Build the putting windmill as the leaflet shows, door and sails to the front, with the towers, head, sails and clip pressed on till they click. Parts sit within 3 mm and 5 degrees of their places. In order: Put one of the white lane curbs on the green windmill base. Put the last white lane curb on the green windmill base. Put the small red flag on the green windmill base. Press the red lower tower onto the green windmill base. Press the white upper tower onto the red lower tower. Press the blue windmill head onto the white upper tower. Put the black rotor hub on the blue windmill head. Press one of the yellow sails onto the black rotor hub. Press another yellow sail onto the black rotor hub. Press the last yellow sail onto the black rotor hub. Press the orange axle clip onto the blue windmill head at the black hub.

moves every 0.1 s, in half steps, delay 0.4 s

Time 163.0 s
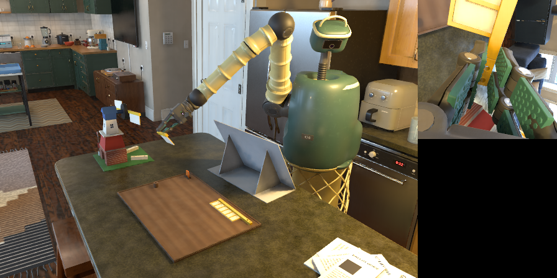C521 R445632629427555459441419498013e576520645

R447510610552478565500
R446508608553480567500
R443508607554484568500
R439510612552488565500
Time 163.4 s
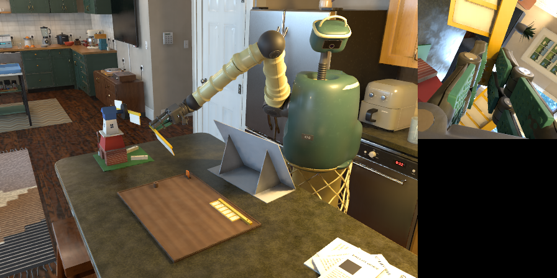C521 R434634651419537455482411458013e563540627

R436514616549494560500
R437514617541496548500e369624545
R439510612529498536500e383594561
R435504577517500523500e415560554
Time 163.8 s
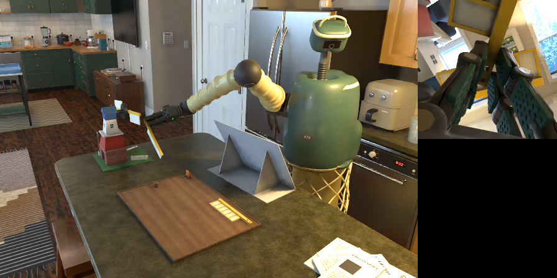C521 R423636674414516452528438427013e537569617

R435502536507502512500
R452498504
R472496490
R485498490
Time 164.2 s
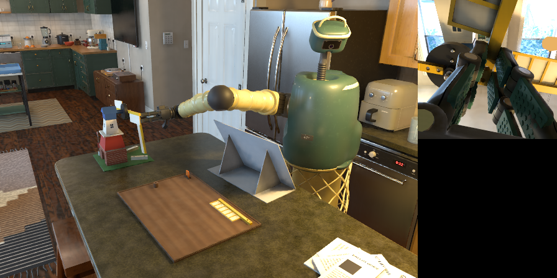C521 R410639698413501451547476415013e510595625

R490500494
hold
hold
hold
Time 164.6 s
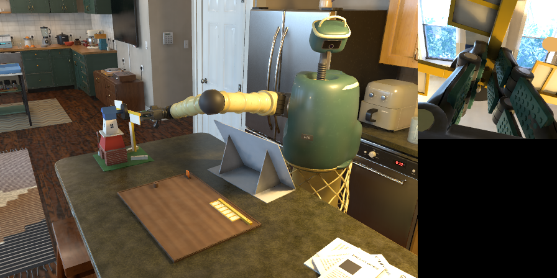C521 R399639702413497452548481414013e503599630

hold
hold
R498500501
R496498500
R496498500501500502500
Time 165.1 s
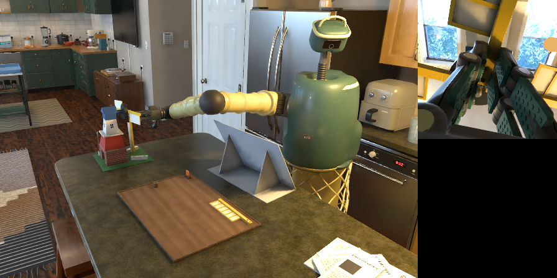C521 R398639701412497452548481414013e503599630

hold
hold
hold
R498498497
R495496496
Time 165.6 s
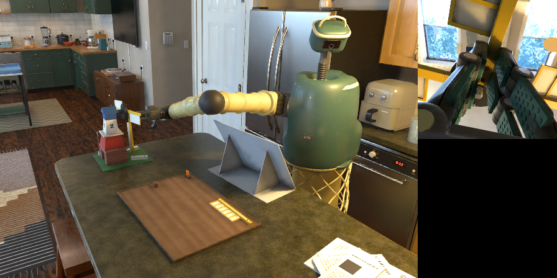C521 R397639701412497452548481414013e503600630

R494498497
R496498497
R499498498
hold
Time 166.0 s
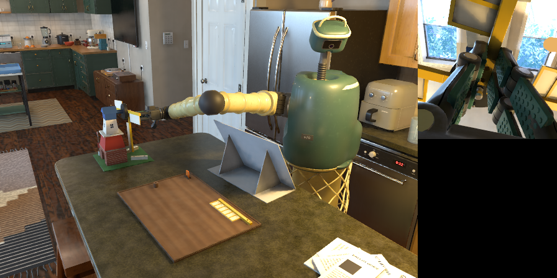C521 R397639701412497452548481414013e503600630

hold
hold
hold
hold
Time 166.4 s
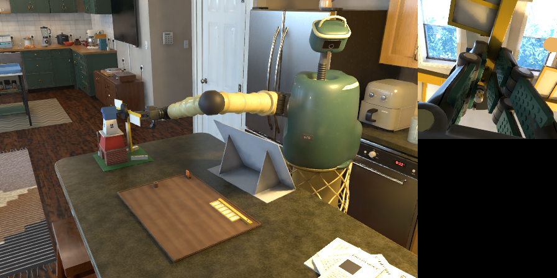C521 R396639700412497452548481414013e503600630

hold
hold
hold
hold
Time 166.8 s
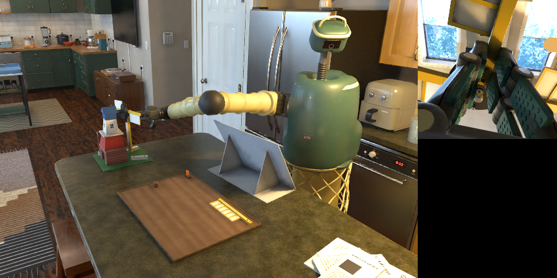C521 R396639700412497452548481414013e503600630

R497498499
R494500497
R493500495
R493498495
R493498495502500499500
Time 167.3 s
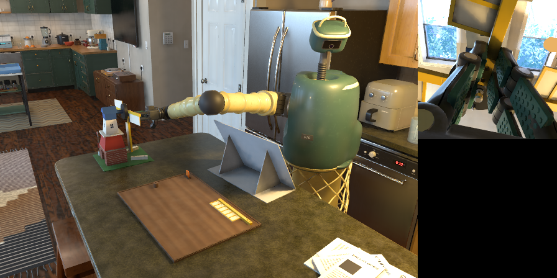C521 R395639700412497452548481414013e503600630

R494500497
R499502498
R504502503
R504502503
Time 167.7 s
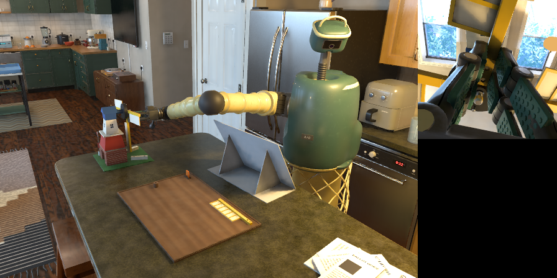C521 R395639700413497452548482414013e503600630

hold
hold
Re499478507
Re496450518
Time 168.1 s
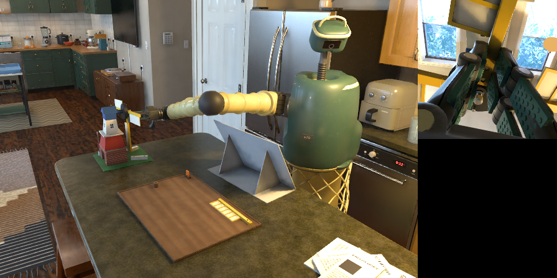C521 R395639700413497452548482414013e503601630

Re495432528
Re495426532
Re495428537
Re497430540
Re497430543
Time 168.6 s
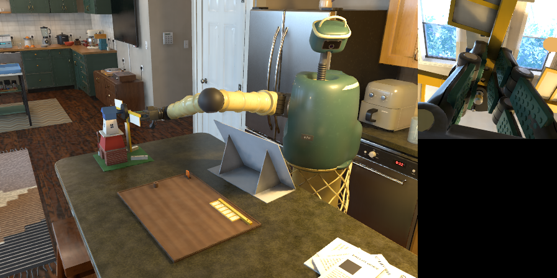C521 R395639700413497452548482414013e502596632

Re496432546
Re495434549
Re497438552
Re499438556
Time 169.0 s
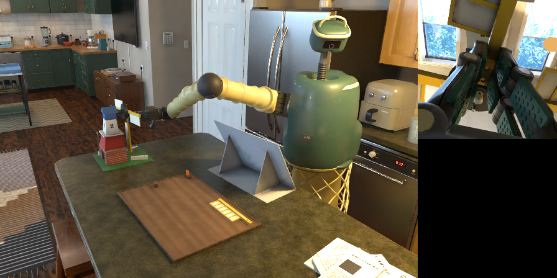C521 R395639700412497452548482414013e501581640

Re498440558
Re499442560
Re498446563
Re499450564
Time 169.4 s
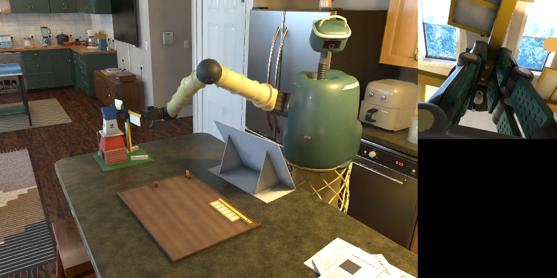C521 R395639700413497452548482414013e500567651

Re500452566
Re499454569
Re500456571
Re501460575
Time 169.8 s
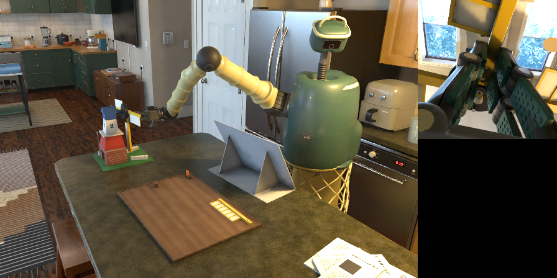C521 R395639700412497452548482414013e499555664

Re502464577
Re502466577
Re503470579
Re503474579
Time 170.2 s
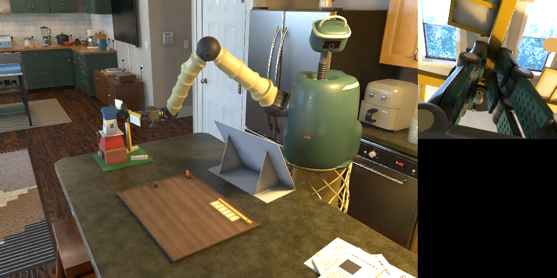C521 R395639700412497452548482414013e499545678

Re503478580
Re502482574
hold
hold
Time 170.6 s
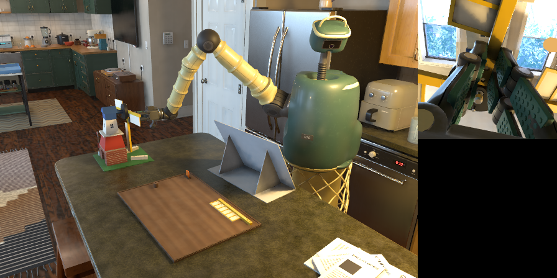C521 R395639700412497452548482414013e499538695

R502500499500500500515
hold
hold
hold
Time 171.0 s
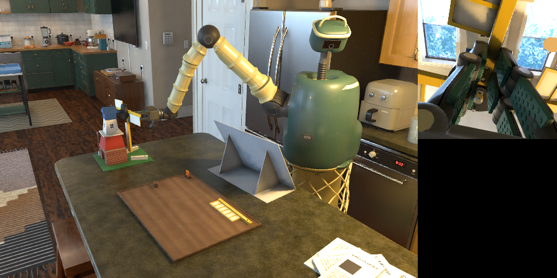C521 R395639700413497452548482414013e500535709

hold
R508498502
R518500508e505498484
R538500511e510498451
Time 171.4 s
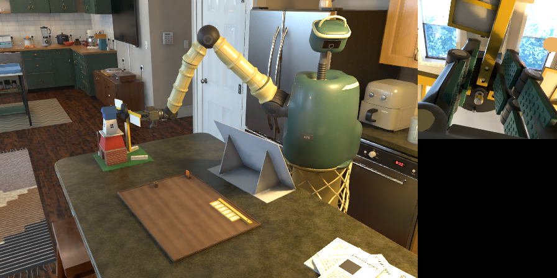C521 R395640701413497452548482414028e500535709

R558498506e514502419
R571500475497498495500e525494417
R571506426493494488500e535480439
R569512393489490476500e546466463
